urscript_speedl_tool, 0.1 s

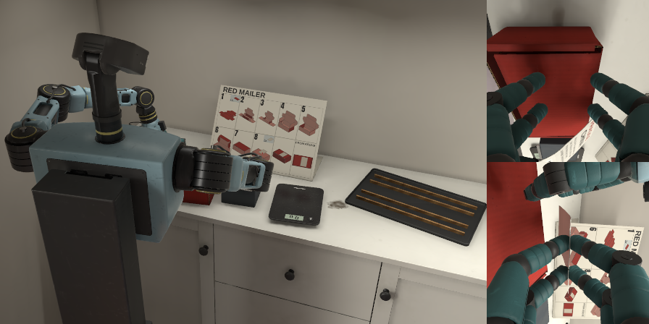R -207 884 1549, 16 47 87, 8 -88 46, 0, tips 19 -4 130, 19 8 130, -19 6 131, -19 -5 130. L -278 930 1606, 24 97 -5, 19 0 98, 43, tips 19 30 131, 19 -30 131, -19 -30 131, -19 30 131. Base. Camera 1056, 1 51 86, 100 -1 0

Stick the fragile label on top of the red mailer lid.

speedl(in_tool([-0.001, -0.088, 0.020, 0.00, 0.00, 0.00]), a=5) # right
rq_move(255) # right
set_thumb([0.000, 0.000, 0.000]) # right
set_index([0.000, 0.000, 0.000]) # right
set_middle([0.000, 0.000, 0.000]) # right
set_ring([0.000, 0.000, 0.000]) # right
speedl(in_tool([-0.051, 0.003, 0.022, 0.00, 0.00, 0.00]), a=5) # left
rq_move(179) # left
set_thumb([0.000, 0.000, 0.000]) # left
set_index([0.000, 0.000, 0.000]) # left
set_middle([0.000, 0.000, 0.000]) # left
set_ring([0.000, 0.000, 0.000]) # left
set_base([0.000, 0.000, 0.00])
